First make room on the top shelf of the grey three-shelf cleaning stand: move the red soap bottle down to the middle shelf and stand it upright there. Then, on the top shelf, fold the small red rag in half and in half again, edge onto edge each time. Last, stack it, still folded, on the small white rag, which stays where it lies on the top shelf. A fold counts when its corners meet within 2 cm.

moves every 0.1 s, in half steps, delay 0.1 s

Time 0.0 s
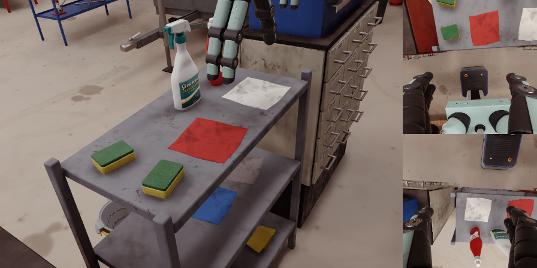C534 R568567514500600500442500418153t500408677i515590678m485590678e632510454 L518564409500600500557500582152t500592677i515409678m485409678e556498328

hold
R494508506501496504500t500504500i500497500m500497500
R482522516503490510500t500507500i500493500m500493500
R471538530505482517500t500510500i500490500m500490500
R462552539506474525500t500510500i500490500m500490500
R455560545507470531500t500509500i500490500m500490500
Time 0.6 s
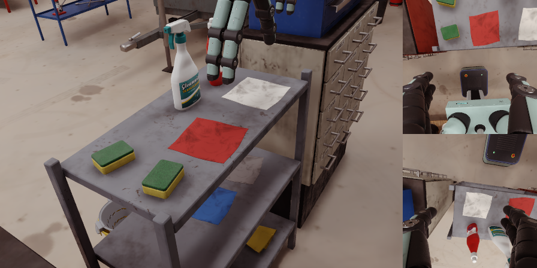C534 R563572518491600502451497413142t500417677i515581679m485581679e633511456 L518564409500600500557500582152t500592677i515409678m485409678e556498328

R451564551510470533500t500507500i500496500m500496500
R449566551511468534500i500497499m500497499
R447566552509468535500t500497500i500498500m500498500
R449566553509468535500t500506502i500491501m500491501
R450568555511468534500t500499499i500499500m500499500
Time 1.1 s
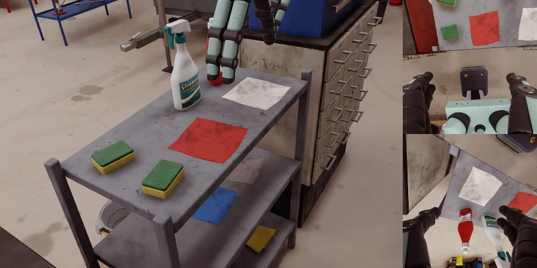C534 R549590531463593502480493402127t500424677i515573678m485573678e636518465 L518564409500600500557500582152t500592677i515409678m485409678e556498328

R451566553510470533500t500501500i500499500m500499500
R454560548509472531500t500507500i500495500m500495500
R464548538508478527500t500500499i500502499m500502499
R473534529506484521500t500499499
R484518517504490513500
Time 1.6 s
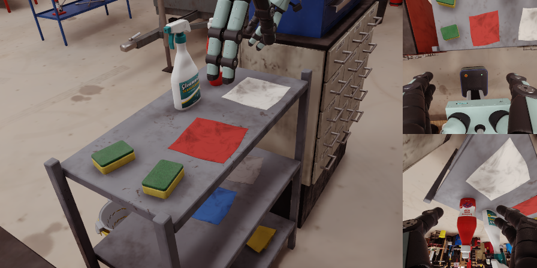C534 R537605543442581496505498400118t500429677i515569678m485569678e636535479 L518564409500600500557500582152t500592677i515409678m485409678e556498328

R494508508
Ri500501500m500501500
hold
Rt500502500i500499500m500499500
R487506500t500505500i500495500m500495500
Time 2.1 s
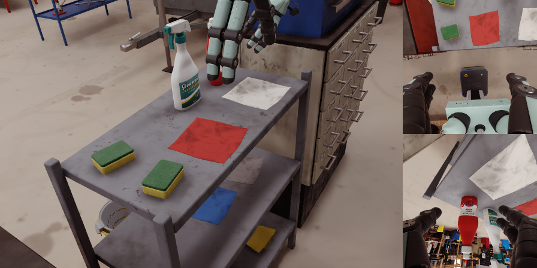C534 R535606544439579495509500400124t500426677i515572678m485572678e636539482 L518564409500600500557500582152t500592677i515409678m485409678e556498328

R470514499t500505500i500494500m500494500
R449526497t500504500i500494500m500494500
R432532498i500494500m500494500
R427532495t500502500i500494500m500494500
R432524496t500502500i500494500m500494500
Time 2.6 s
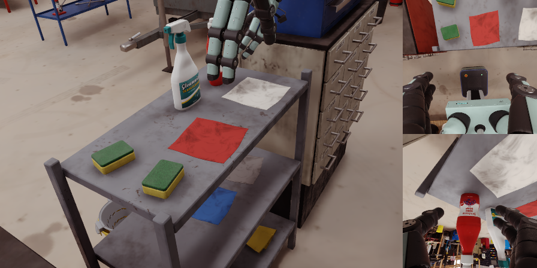C534 R523612544439579494509500400110t500432677i515564678m485564678e628545484 L518564409500600500557500582152t500592677i515409678m485409678e556498328

R436516496t500503500i500494500m500494500
R438512496t500504500i500494500m500494500
R444508496t500504500i500494500m500494500
R455506497t500505500i500494500m500494500
R472504498t500505500i500494500m500494500
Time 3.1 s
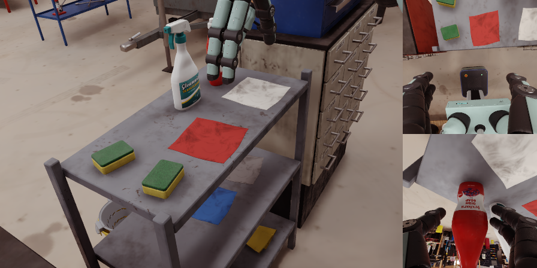C534 R507616543439579494509500400097t500436677i515556678m485556678e612556483 L518564409500600500557500582152t500592677i515409678m485409678e556498328

Rt500505500i500495500m500495500
R498500499t500504500i500495500m500495500
Rt500504500i500495500m500495500
Rt500504500i500495500m500495500
Rt500505500i500495500m500495500
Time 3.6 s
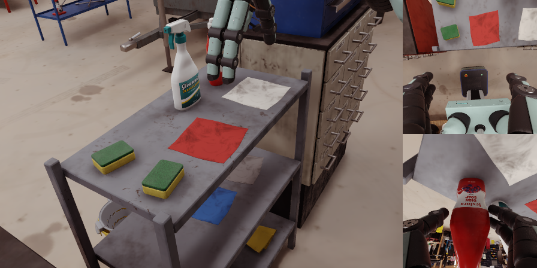C534 R505617542439579495508500400083t500443677i515548678m485548678e609559482 L518564409500600500557500582152t500592677i515409678m485409678e556498328

Rt500505500i500495500m500495500
Rt500505500i500500501m500495500
Rt500505500i500501500m500501500
Rt500505500
Rt500505500m500501500
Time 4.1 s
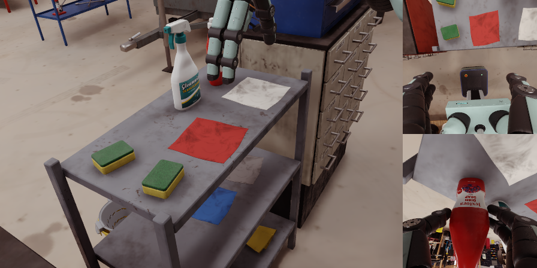C534 R505617542439579495508500400074t500449677i515546678m485544678e609559482 L518564409500600500557500582152t500592677i515409678m485409678e556498328

Rt500501500i500499500
Rt500508499i500492499m500492499
Rt500517497i500485498m500485498
Rt500523495i500481497m500481497
R500498500
Rt500524495i500480497m500481497
R504484501
R509462501
R529452499
R557458495
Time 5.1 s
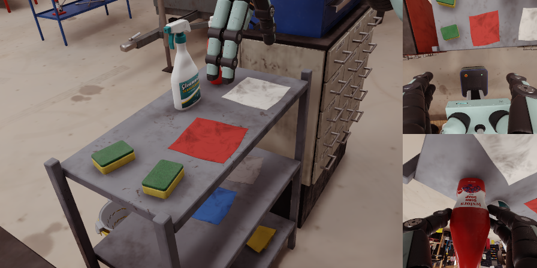C534 R505614543439579495508500400068t500453676i515545678m485543678e609558481 L518564409500600500557500582152t500592677i515409678m485409678e556498328

R565474488500502500500
R546486473500508500500
R523494459498514501500
R515496454500516500500
R518496450499516498500
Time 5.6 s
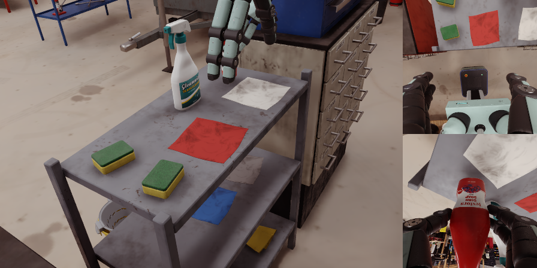C534 R517609539438579498504500400068t500453676i515545678m485543678e626540480 L518564409500600500558500582152t500592677i515409678m485409678e556498328

R522494441499518498500
R521496433500522500500
R521496427500522500500
R522496422499524498500
R522496420499524498500
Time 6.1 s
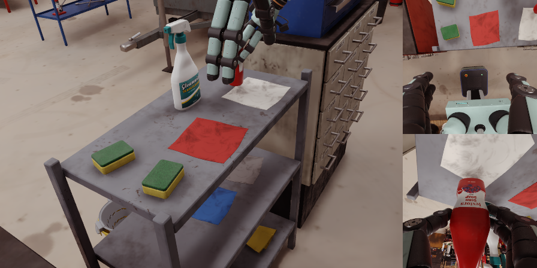C534 R522609522439578510484501401068t500453676i515545678m485543678e634523469 L518564409500600500557500582152t500592677i515409678m485409678e556498328

R521496427500522500500
R518496442500518500500
R513496454498516499500
R510498457498514499500
R512496457499512498500
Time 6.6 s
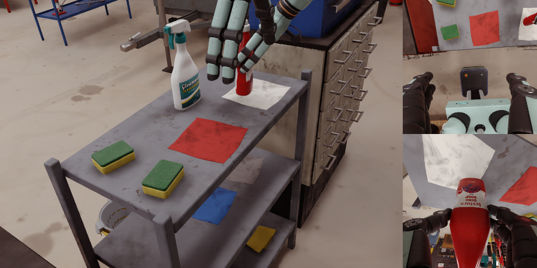C534 R527609505442578522465500406068t500453676i515545678m485543678e635509454 L518564409500600500557500582152t500592677i515409678m485409678e556498328

R512496457499512498500
R511496461500512500500
R510498465500512500500
R510498465499510498500
R508498466499510498500
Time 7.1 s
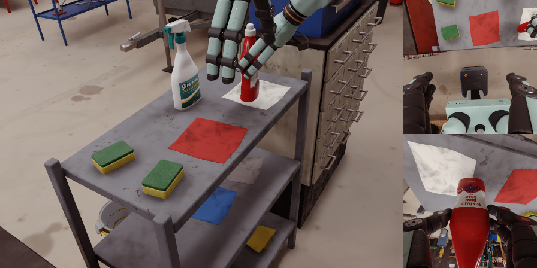C534 R530609495445579528455499411068t500453676i515545678m485543678e632502442 L518564409500600500557500582152t500592677i515409678m485409678e556498328

R508496466502512499500
R508498466502512499500
R510498464500510500500
R512498463500512500500
R510496465500512500500
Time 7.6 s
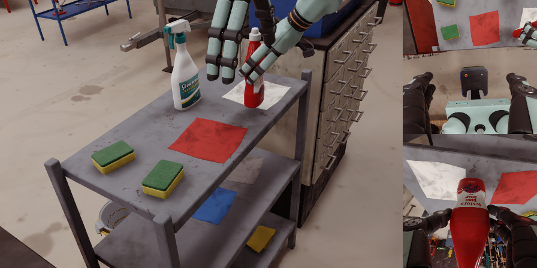C534 R532609487448579533447500415068t500453676i515545678m485543678e628498429 L518564409500600500557500582152t500592677i515409678m485409678e556498328

R509496462499512498500
R509498462499512498500
R510498464502512499500
R511498461502512499500
R513496452500514500500
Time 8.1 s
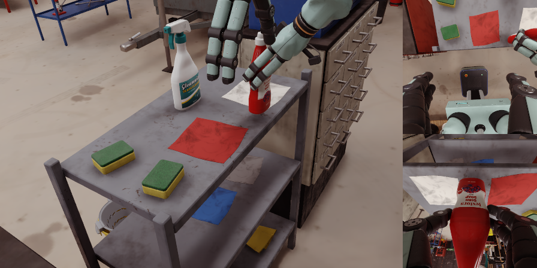C534 R535609478451579538438499422068t500453676i515545678m485543678e623495412 L518564409500600500557500582152t500592677i515409678m485409678e556498328

R517498445499518498500
R515498441499520498500
R515500433500522500500
R520506421502528499500
R522516416502532499500
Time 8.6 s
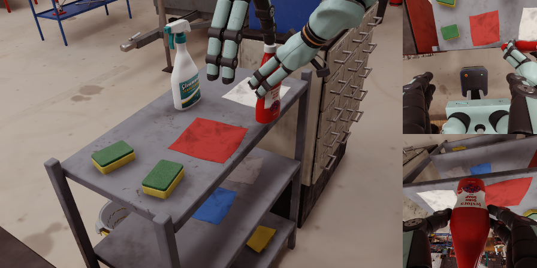C534 R539609462459579545425499434068t500453676i515545678m485543678e620495389 L518564409500600500557500582152t500592677i515409678m485409678e556498328

R522540420500528500500
R517566438499518498500
R510592465499510498500
R505606484
R502610493
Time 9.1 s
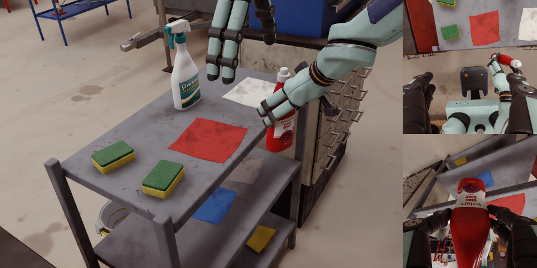C534 R544623445469579554413500451068t500453676i515545678m485543678e609506362 L518564409500600500557500582152t500592677i515409678m485409678e556498328

R501610498
R502610499
R502610499
R500610500
R500610500
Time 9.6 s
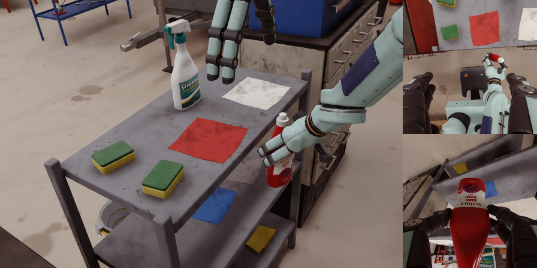C534 R544653444470579554413500451068t500453676i515545678m485543678e585528357 L518564409500600500557500582152t500592677i515409678m485409678e556498328

R501610498
R499610498
R494608502
R486600510
R469584522
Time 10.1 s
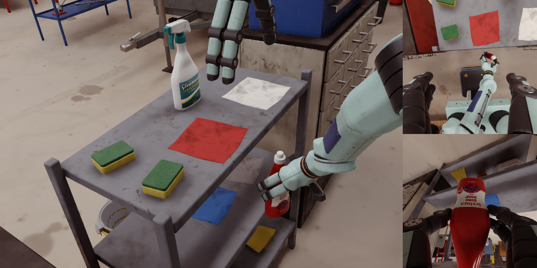C534 R543683445470579554413500451068t500453676i515545678m485543678e568557355 L518564409500600500557500582152t500592677i515409678m485409678e556498328

R452562534
R439540541
R433524548
R427514549
R432510546
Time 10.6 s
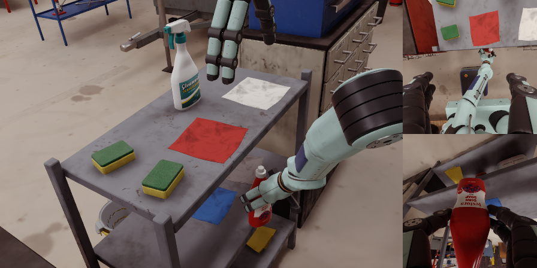C534 R530700454470579554413500451068t500453676i515545678m485543678e559573366 L518564409500600500557500582152t500592677i515409678m485409678e556498328

R447508537
R464504526
R483498512
hold
hold
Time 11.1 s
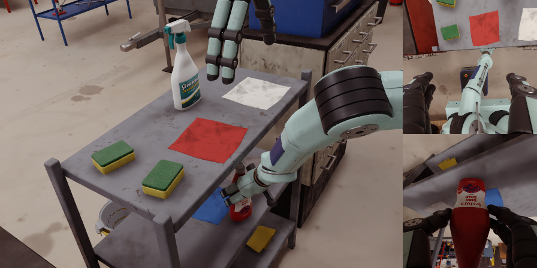C534 R517703463470579553413500451068t500453676i515545678m485543678e556576376 L518564409500600500557500582152t500592677i515409678m485409678e556498328

hold
R500498500
R500502500
R500506500
R499506498
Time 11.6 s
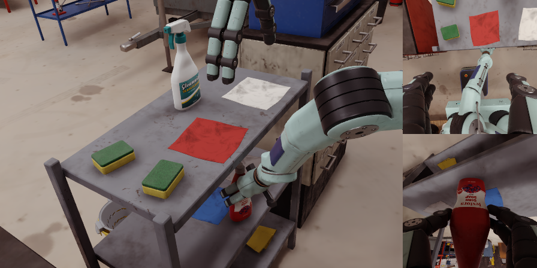C534 R518703463470579553413500451068t500453676i515545678m485543678e555576376 L518564409500600500557500582152t500592677i515409678m485409678e556498328

R499506498
R502506499
R502496499
hold
hold
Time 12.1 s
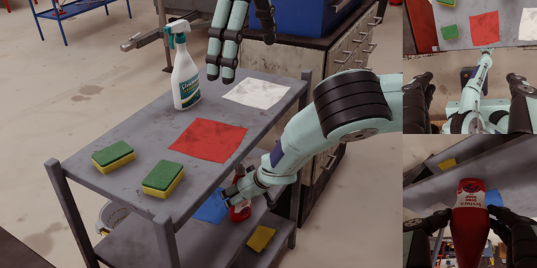C534 R518704463470579553413500451068t500453676i515545678m485543678e555577376 L518564409500600500557500582152t500592677i515409678m485409678e556498328

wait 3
R500500500t500518497i500485498m500486498 Lt500498500i500502500m500502500
Rt500506500i500495500m500495500 Lt500495500i500505500m500505500
Rt500499500i500501500m500501500 Lt500492500i500508500m500508500
Lt500490500i500510500m500510500
Ri500501500 Lt500489500i500510500m500510500
Rt500499500m500501500 Lt500491500i500510500m500510500
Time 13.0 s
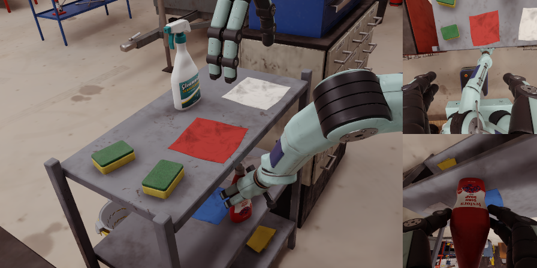C534 R517704463469579553413500451072t500451676i515547678m485545678e555577376 L518564409500600500557500582143t500583677i515418678m485418678e556498328

Rt500498500i500503500m500503500 Lt500493500i500510500m500510500
Rt500493500i500507500m500508500 Lt500495500i500511500m500511500
Rt500490500i500510500m500511500 Lt500495500i500511500m500511500
Rt500489500i500511500m500512500 Lt500494500i500511500m500511500
Rt500492500i500509500m500509500 Lt500492500i500511500m500511500
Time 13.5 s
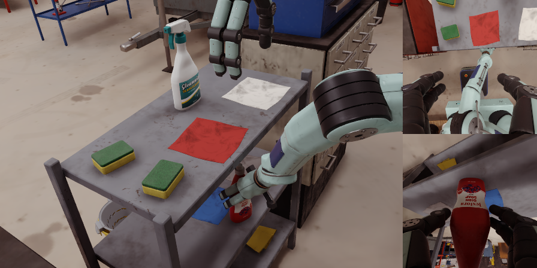C534 R518704463469579553413500451085t500445676i515553678m485552678e555577376 L518564409500600500557500582114t500572677i515435678m485435678e556498328

Ri500505500 Lt500492500i500511500m500511500
Rm500503500 Lt500491500i500511500m500511500
Lt500492500i500512500m500512500
Lt500491500i500512500m500512500
Lt500491500i500510500m500510500
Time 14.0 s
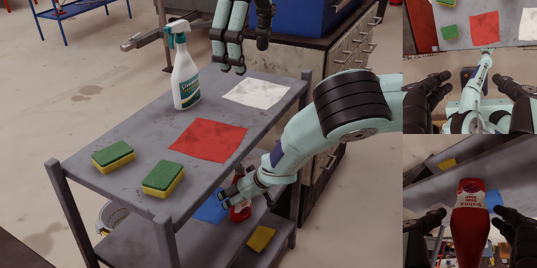C534 R518704463469579553413500451101t500437676i515561678m485561678e555577376 L518564409500600500557500582086t500560677i515451678m485451678e556498328

Lt500491500i500505500m500505500
Lt500491500i500503500m500503500
Lt500490500
Lt500498499i500503499m500503499
Lt500492498i500508498m500508498
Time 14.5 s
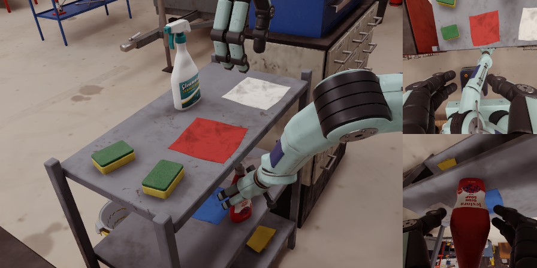C534 R518704463469579553413500451101t500437676i515561678m485561678e555577376 L518564409500600500557500582065t500547677i515460678m485460678e556498328

Lt500497500i500501500m500501500
Lt500497500i500501500m500501500
Lt500499501i500496501m500496501
hold
hold
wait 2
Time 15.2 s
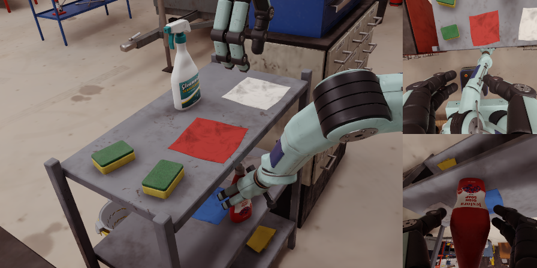C534 R518704463469579553413500451101t500437676i515561678m485561678e555577376 L518564409500600500557500582056t500540677i515462678m485462678e556498328

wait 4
R501498498
R511494480
R523490459 L501502502500502500500
R535484437 L497512509500510500500
R545480421 L492526521500520500500
R551478413 L487542533500530500500
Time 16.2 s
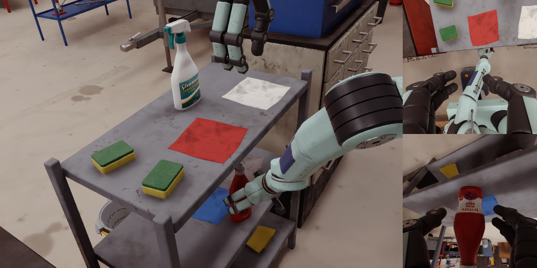C534 R523701453469579553413500450101t500437676i515561678m485561678e558575368 L517566410500600500562500579056t500540677i515462678m485462678e555498329

R554472417 L483552541500538500500
R552456436496506501500 L480556546500544500500
R548440460491512505500 L481558548502544499500
R539430492486522508500 L481558548502544501500
R532426515483530512500 L482556545502542501500
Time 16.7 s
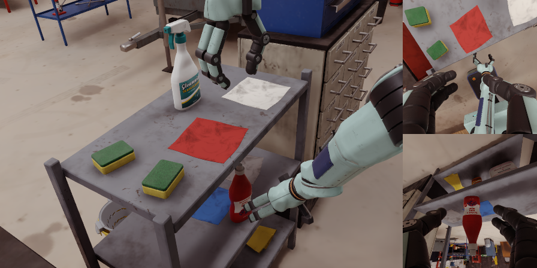C534 R535692436469580552411496454102t500437676i515561678m485561678e567563351 L513578420500600499584500555056t500540677i515462678m485462678e550504340

R526422530481532512500 L482554543502540499500
R526418536480530510500 L484552543502540499500
R525416540480530510500 L483552541501540502500
R525416540481530512500 L484550543501540502500
R526418538481528512500 L484552543502540499500
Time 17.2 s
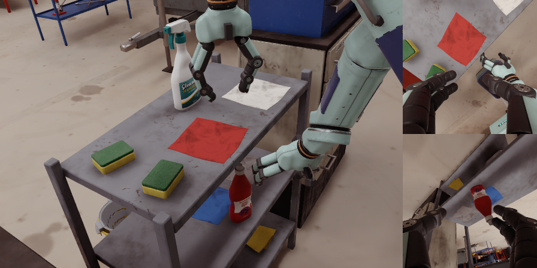C534 R543670443474585546404480481102t500437676i515561678m485561678e574533372 L509593432500600499598500519056t500540677i515462678m485462678e544513351

R524418539483528512500 L483552541502538499500
R524418539483530512500 L483552541502538499500
R522416539479534513500 L482554543502542501500
R523418541477534513500 L482556545501544502500
R519422542476526510500 L484550538500540500500
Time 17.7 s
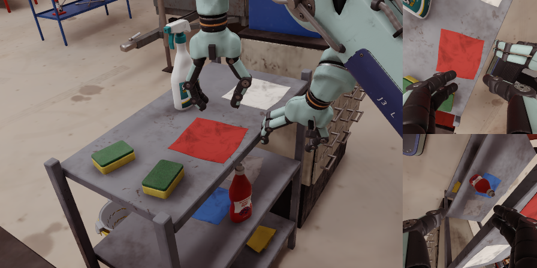C534 R550646454475590536407467516102t500437676i515561678m485561678e594508394 L503609445500600500597500477056t500540677i515462678m485462678e538525362

R515424541475518506500 L488540529502536499500
R511424543472516504500 L490538522502530501500
R510418547466516504500e596476582 L492548521502518501500
R512414553462516505500e587486580 L493562519500508500500
R509418551462516505500e569496569 L495574512
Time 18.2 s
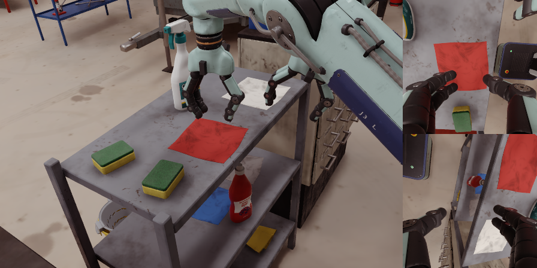C534 R554627464474595518413469539102t500437676i515561678m485561678e621496415 L501620451500600500588500453056t500540677i515462678m485462678e535536370

R507428544468514504500e545502553 L497572505
R504446532475510501500 L500558500
R502464520484506501500 L500538500
R501484510492504502500 L500518500
hold
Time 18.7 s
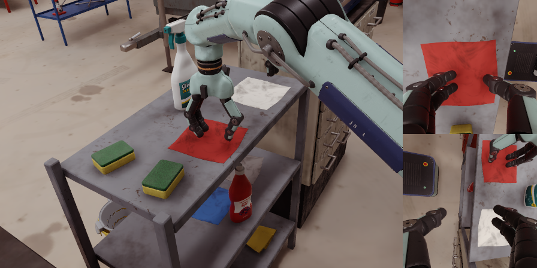C534 R556610474472596495420479556102t500437676i515561678m485561678e633496427 L500637453500600499588500452056t500540677i515462678m485462678e532543374

R499500498500500500500
hold
hold
L498500499
L494504500
L494508500
